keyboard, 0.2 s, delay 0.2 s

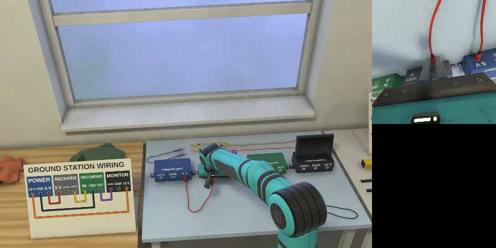R 74 1200 1201, 2 94 34, -100 1 4, 11. Camera 1253, -2 59 81, 100 3 0

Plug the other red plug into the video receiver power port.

> f2 w3 x11
